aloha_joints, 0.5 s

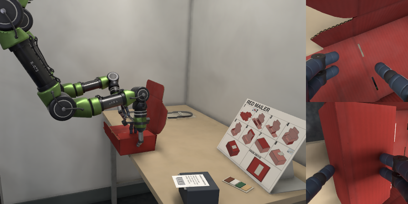R joints -9 20 79 -10 -99 -85, 585 -92 75, -1 51 -86, -4 86 51, 66, tips 0 -42 146, 12 41 147, -12 41 147. L joints 8 15 87 49 -104 59, 602 178 104, 36 -21 -91, -43 -90 4, 52, tips 0 35 145, 12 -34 147, -12 -34 147. Torso joints 684. Base. Camera 234 -1253 553, 34 91 -24, 94 -35 2
[0.143, 0.258, 1.515, 0.857, -1.810, 1.030, 0.42, 0.000, 0.035, 0.145, 0.012, -0.034, 0.147, -0.012, -0.034, 0.147, -0.150, 0.352, 1.379, -0.170, -1.736, -1.486, 0.52, 0.000, -0.042, 0.146, 0.012, 0.041, 0.147, -0.012, 0.041, 0.147, 0.684, 0.000, 0.000, 0.000]

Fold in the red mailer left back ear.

[0.194, 0.395, 1.315, 0.748, -1.948, 0.559, 0.41, 0.000, 0.035, 0.145, 0.012, -0.034, 0.147, -0.012, -0.034, 0.147, -0.157, 0.354, 1.363, -0.186, -1.730, -1.479, 0.40, 0.000, -0.041, 0.146, 0.012, 0.032, 0.146, -0.012, 0.036, 0.147, 0.683, 0.000, 0.000, 0.000]
